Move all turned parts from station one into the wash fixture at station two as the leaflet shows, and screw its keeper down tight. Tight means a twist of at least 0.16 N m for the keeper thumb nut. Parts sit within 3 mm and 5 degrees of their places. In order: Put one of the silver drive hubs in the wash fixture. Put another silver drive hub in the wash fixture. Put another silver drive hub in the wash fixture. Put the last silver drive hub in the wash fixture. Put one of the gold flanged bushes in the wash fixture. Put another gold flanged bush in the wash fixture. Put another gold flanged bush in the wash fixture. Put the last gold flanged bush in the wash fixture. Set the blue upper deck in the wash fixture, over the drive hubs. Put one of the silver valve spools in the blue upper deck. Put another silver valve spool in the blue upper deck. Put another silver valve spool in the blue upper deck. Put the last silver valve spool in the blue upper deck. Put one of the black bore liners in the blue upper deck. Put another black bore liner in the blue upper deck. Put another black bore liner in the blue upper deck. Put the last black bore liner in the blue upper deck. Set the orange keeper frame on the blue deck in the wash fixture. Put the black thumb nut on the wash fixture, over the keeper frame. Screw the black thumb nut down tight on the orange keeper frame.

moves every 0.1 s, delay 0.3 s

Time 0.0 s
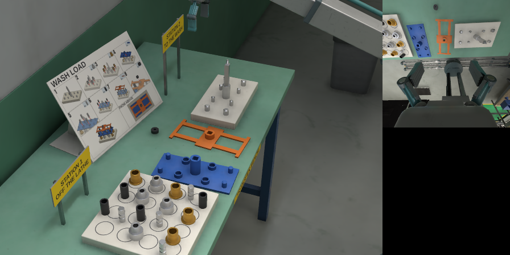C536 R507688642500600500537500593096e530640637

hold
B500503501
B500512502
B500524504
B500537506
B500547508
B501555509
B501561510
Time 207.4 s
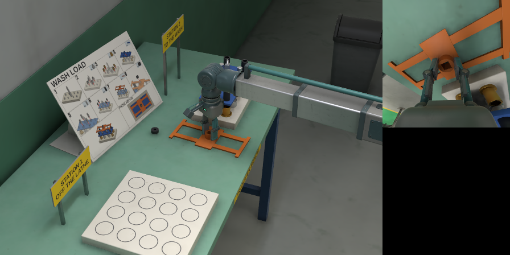C536 R518787633500600500438500578033e539729620

R500482500
R500470500
R500462500
R500464500
R500470500
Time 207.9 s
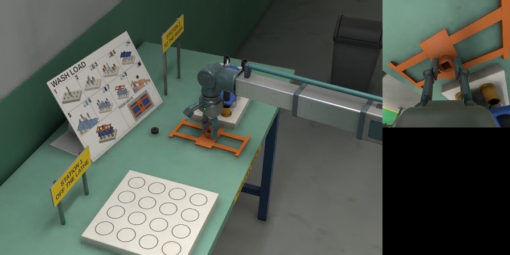C536 R517785633500600500438500578033e539727620

R500482500
hold
hold
hold
hold
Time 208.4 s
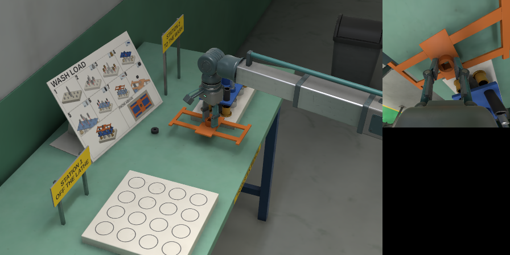C536 R518773633500600500438500578033e539716620

R500491500
R501481501
R502466503
R503456507
R503453510500504500500
R504457513500509500500
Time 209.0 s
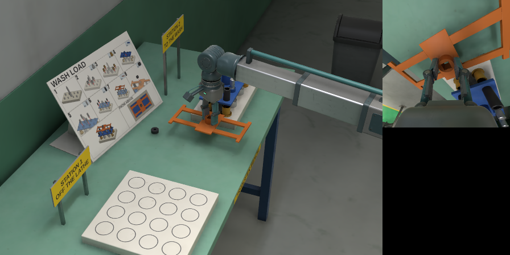C536 R517771633500600500438500578033e539714620

R505462515500515500500
R506467517500520500500
R506470520500523500500
R507473522500525500500
R508476525500525500500
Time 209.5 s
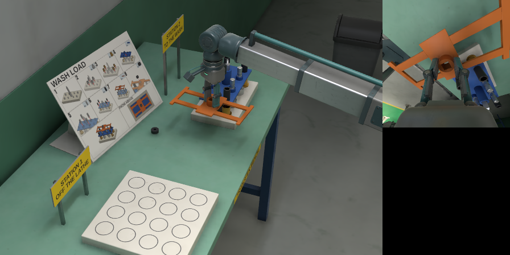C536 R519753637500600500444500583033e540699623

R509478526500526500500
R509481528500526500500
R509483529500526500500
R509484530500525500500
R510485531500525500500
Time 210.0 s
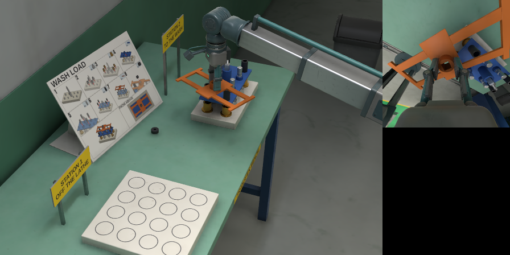C536 R522743645500600500474500596033e542690631

R511486531500525500500
R511487531500525500500
R510487531500526500500
R510487532500526500500
R510487532500526500500
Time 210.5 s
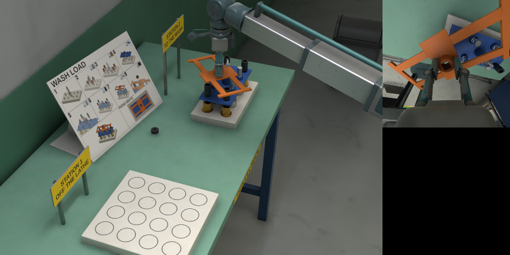C536 R525736657500600500509500600033e545684642

R510488532500525500500
R511489532500525500500
R511491532500525500500
R511495533501526500500
R511500532501525500500
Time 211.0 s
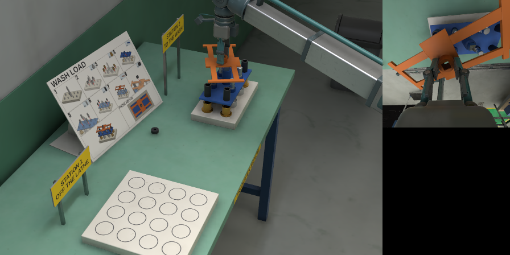C536 R529732670499600500543500590033e548680654

R510509530500519500500
R508518526500513500500
R506521518
R503520510
R502514504
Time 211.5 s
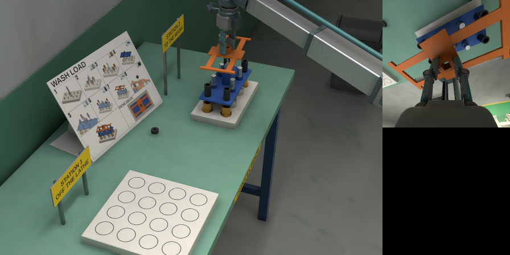C536 R533730682500600500570500571033e551678665

R501508501
hold
hold
hold
R499503500
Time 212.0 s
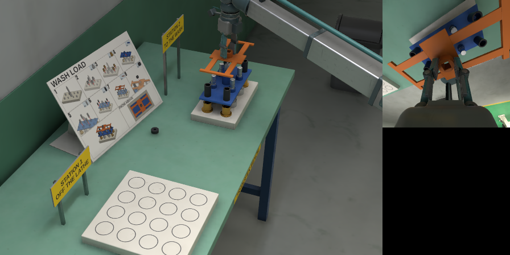C536 R534737687500600500574500567033e552684669

R499507500
R499512500
R500515500
R500515500
R500513500
R500511500
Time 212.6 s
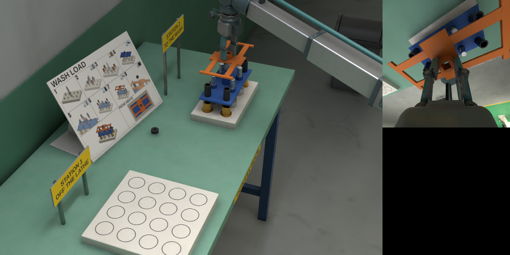C536 R534739687499600500574500567033e552686669

R500510500
R500512500
R500514500
R500514500
R500511500
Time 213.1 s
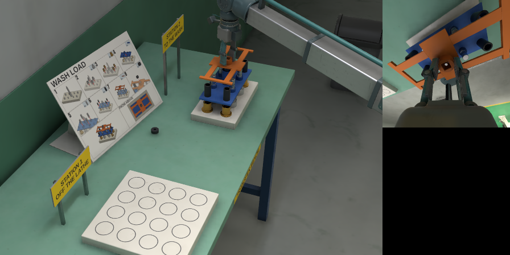C536 R534744687500600500574500567033e552691669

hold
hold
hold
R500501500500500500510
hold
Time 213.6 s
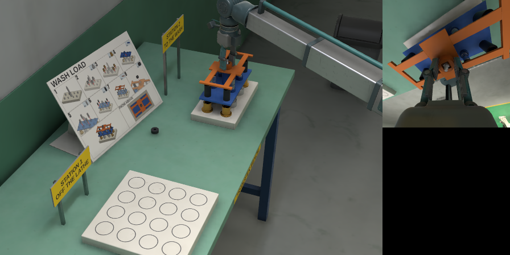C536 R534749687499600500574500567033e552695669

hold
hold
R500498500
R500491500
R500481499
R496471497
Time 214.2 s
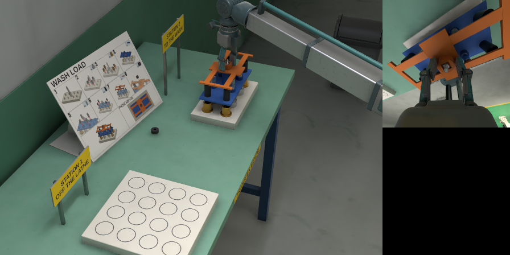C536 R534749687499600500574500567043e552695669

R490465493
R478469485500497500500
R466479476500494500500
R454495468500491500500
R446507463500489500500
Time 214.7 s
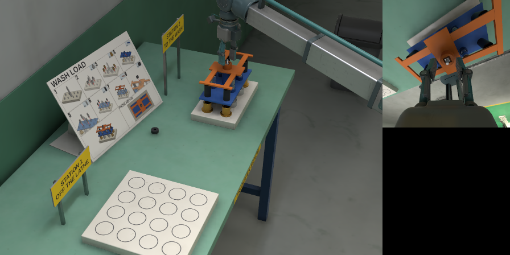C536 R534743687499600500574500567043e551689669

R441517460500488500500
R440522459500488500500
R440524458500488500500
R440525458499488500500
R440525458499487500500
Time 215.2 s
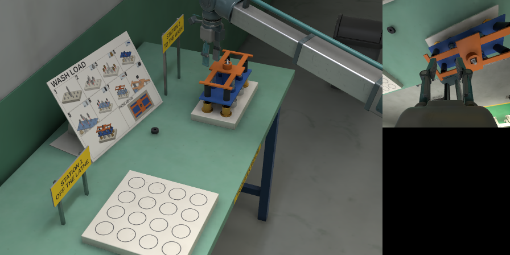C536 R516739675500600501566500575043e535686658

R440526458500487500500
R441528458500487500500
R442531459500488500500
R447538463500488500500
R453547468500488500500
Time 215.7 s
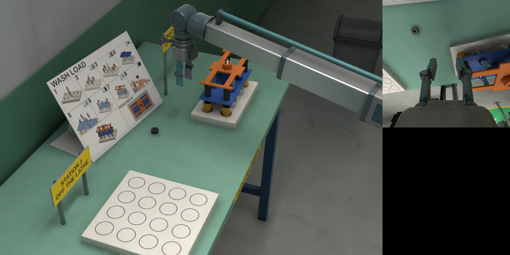C536 R493749658500600500552500585043e513695644

R464553475
R474554482
R486545490
R493533495
R497519498
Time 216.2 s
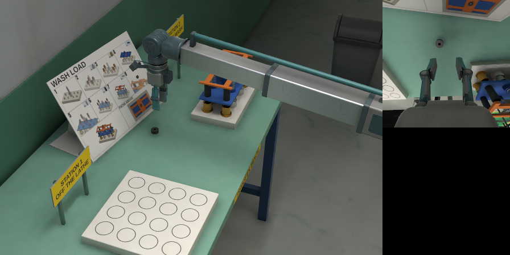C536 R473765644501600500538499593043e494709632

hold
hold
hold
hold
R501508500
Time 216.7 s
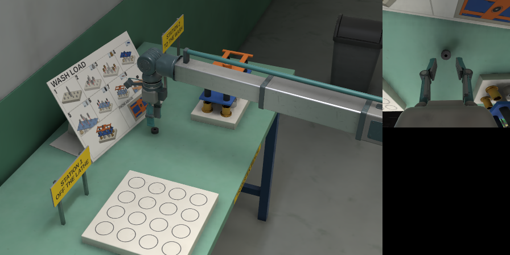C536 R469777641500600500537500593043e491720629

R501515500
R501523500
R501526500
R501524500
R500519500
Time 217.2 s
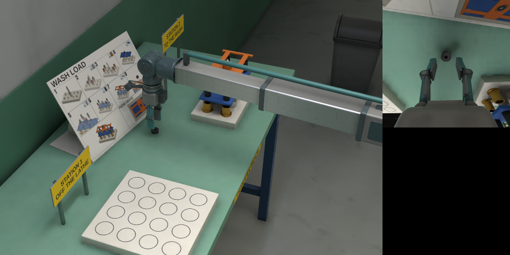C536 R469780641500600500537500593043e491722629

R500512500
hold
hold
R500500500500500500460
R500500500500500500460
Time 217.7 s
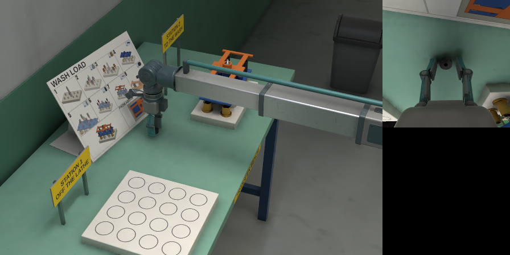C536 R469788641500600500537500593043e491730629

R500500500500500500460
R500500500500500500463
hold
hold
R500499500
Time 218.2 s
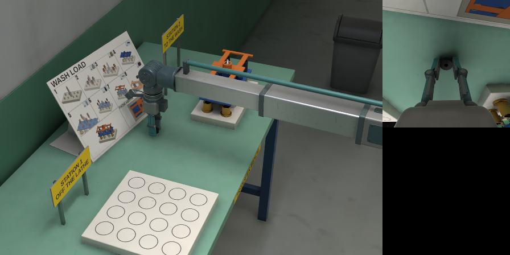C536 R469788641500600500537500593027e491730629

R500494500
R500487500
R500478500
R500472500
R500474500
